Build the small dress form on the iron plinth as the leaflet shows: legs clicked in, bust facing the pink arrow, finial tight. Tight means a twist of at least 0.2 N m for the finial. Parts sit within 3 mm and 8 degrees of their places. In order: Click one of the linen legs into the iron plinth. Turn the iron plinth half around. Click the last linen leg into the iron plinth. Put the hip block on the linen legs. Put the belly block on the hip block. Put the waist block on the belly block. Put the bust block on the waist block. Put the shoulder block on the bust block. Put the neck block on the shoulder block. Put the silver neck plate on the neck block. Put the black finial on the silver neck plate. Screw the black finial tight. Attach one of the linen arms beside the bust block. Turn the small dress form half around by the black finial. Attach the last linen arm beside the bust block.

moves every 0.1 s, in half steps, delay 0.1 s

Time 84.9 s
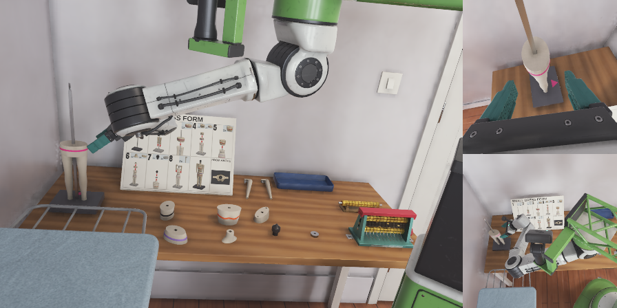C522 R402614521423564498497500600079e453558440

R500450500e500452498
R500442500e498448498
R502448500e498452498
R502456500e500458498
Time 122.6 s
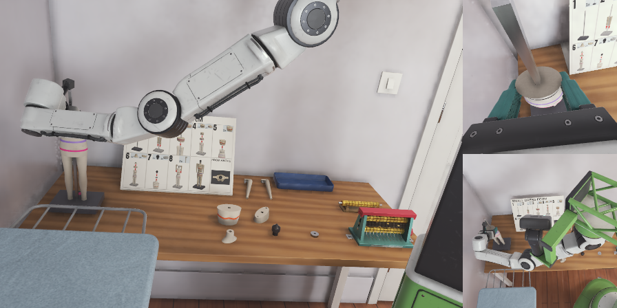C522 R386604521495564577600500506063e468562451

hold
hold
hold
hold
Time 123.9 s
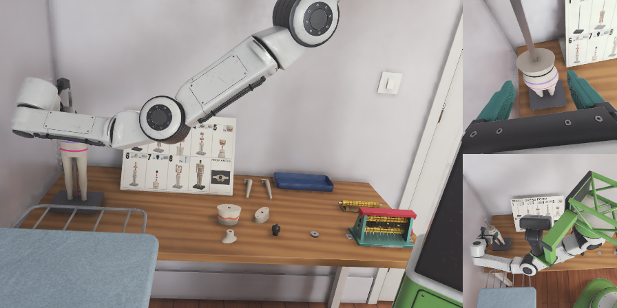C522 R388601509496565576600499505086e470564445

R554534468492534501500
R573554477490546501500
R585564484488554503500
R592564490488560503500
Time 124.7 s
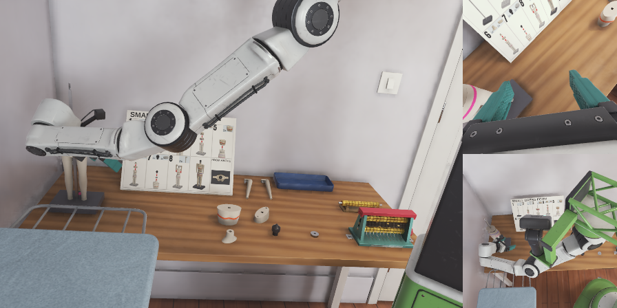C522 R421621503541574552578501438093e473567443

R595518518496564502500
R593516518498564502500
R591516518498564502500e501504512
R589516518498564502500e492494503
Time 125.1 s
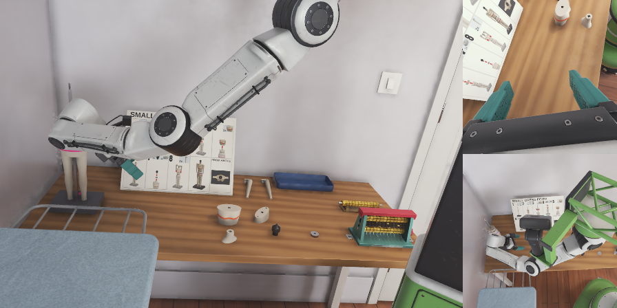C522 R441626506559576527541500409093e475570446

R589516514498564502500e484484501
R587516514500564502500e478478505
R587516516500564502500e473472512
R585516517500562502500e473476522
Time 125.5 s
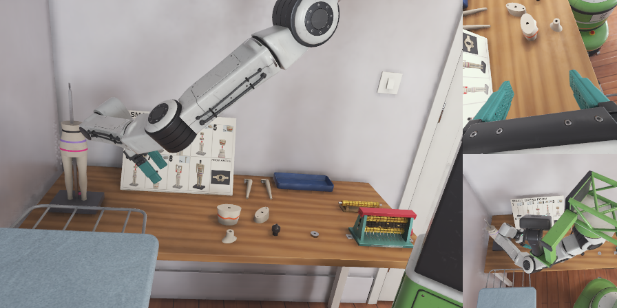C522 R460630510563578497494500400093e473567447

R585516517500562502500e474478534
R583516519502564502500e483486543
R581518519502564502500e493496551
R581516519502562502500e496498558
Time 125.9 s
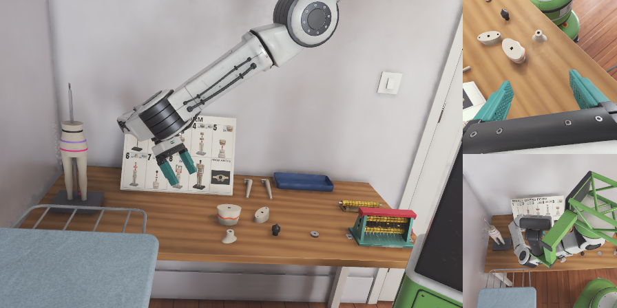C522 R478633513553579469449500414093e468563454

R582516521502562502500e488486567
R580516521502562502500e493486575
R578516521502562502500e507496578
R578516523504562502500e517504579
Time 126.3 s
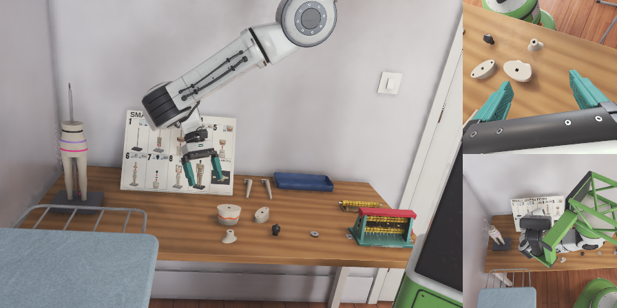C522 R495637517532580450416500446093e466561468

R574516521504558502500e523506577
R563514520502552500500e525504571
R549510515502540500500e522502555
R533506510502526500500
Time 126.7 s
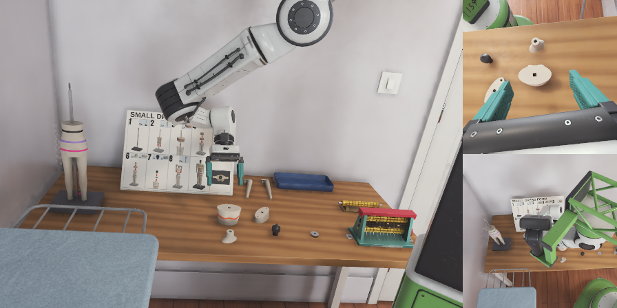C522 R509640521511581443402500481093e471562484

R518502507502514500500
hold
R502500500
hold
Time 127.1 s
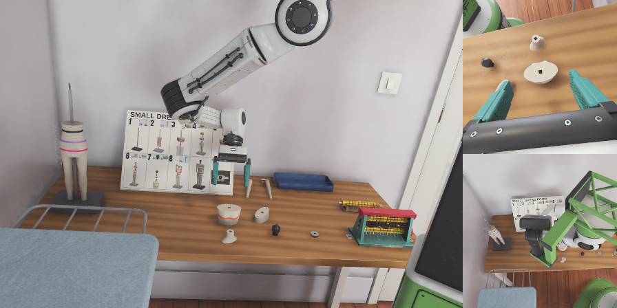C522 R513641523503582443400500494093e473562490

hold
R500506498
R501516492
R501532484500498500500
R500548476
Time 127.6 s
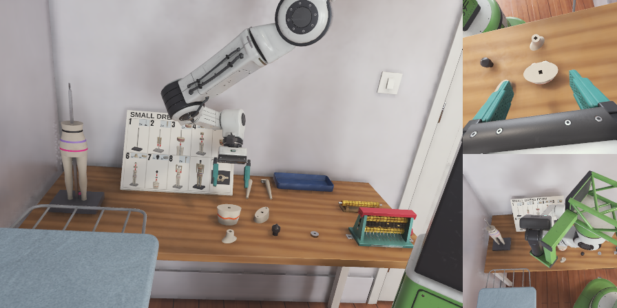C522 R513643522504582443400500494093e474563489

R502556472500498500500
R504558470500498500500
R502550474
R501538480
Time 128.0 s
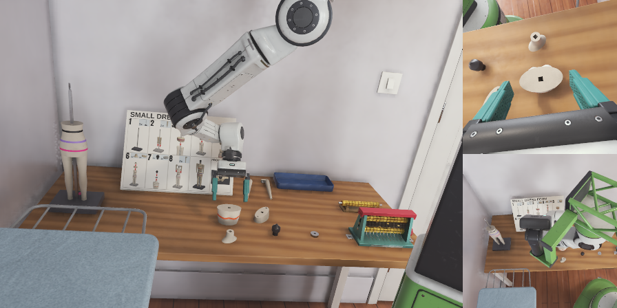C522 R514654516505582443400500492093e477568485

R499524488
R502514494
R502506496
hold
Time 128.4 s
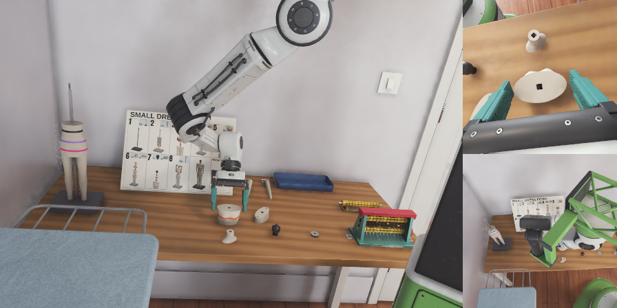C522 R514660513505582443400500492093e478570483

hold
R500498500500498500460
R500498500500498500460
R500500500500500500460
